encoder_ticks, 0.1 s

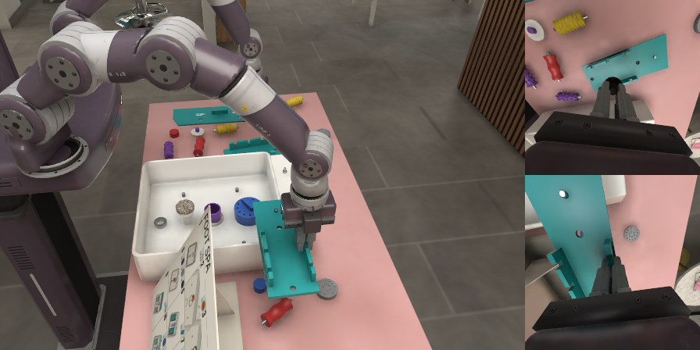R joints 18 48 21 64 0 47 71, 539 -345 972, 0 0 -100, 100 1 0, 8. L joints 1 41 26 84 -1 28 -112, 490 199 932, 1 1 -100, 93 -37 0, 15. Torso joints 805. Base. Camera 383 -887 1637, 10 75 -66, 99 -13 0
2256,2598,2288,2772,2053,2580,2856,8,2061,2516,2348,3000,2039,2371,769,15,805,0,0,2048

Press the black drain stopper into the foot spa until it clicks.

2256,2597,2288,2773,2053,2582,2856,0,2003,2459,2383,3072,2052,2321,719,8,805,0,0,2048
